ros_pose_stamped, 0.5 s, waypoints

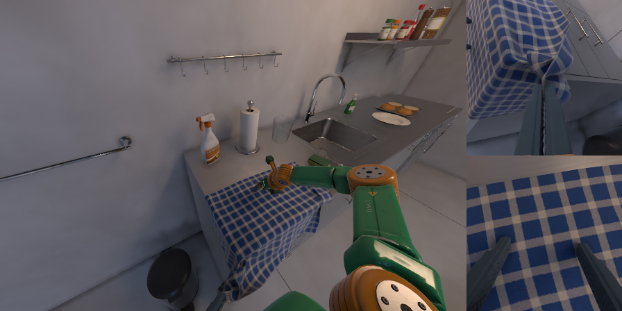R 445 -389 926, 48 -17 -86, -34 -94 0, 78. L 217 -56 910, 41 -71 -58, -63 25 -74, 2. Head -30 38. Camera 124 -42 1461, 68 -39 -62, -50 -87 0
right_pose: {position: {x: 0.4448, y: -0.3888, z: 0.9259}, orientation: {x: 0.951, y: -0.167, z: 0.258, w: 0.044}}
right_gripper: {position: 0.0783}
left_pose: {position: {x: 0.2172, y: -0.0563, z: 0.9098}, orientation: {x: -0.409, y: 0.789, z: -0.458, w: 0.019}}
left_gripper: {position: 0.0019}
head: {pan: -0.523, tilt: 0.664}

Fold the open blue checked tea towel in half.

right_pose: {position: {x: 0.4801, y: -0.4001, z: 0.9204}, orientation: {x: 0.941, y: -0.164, z: 0.292, w: 0.041}}
left_pose: {position: {x: 0.2161, y: -0.0591, z: 0.9088}, orientation: {x: -0.409, y: 0.789, z: -0.458, w: 0.019}}
left_gripper: {position: 0.0029}
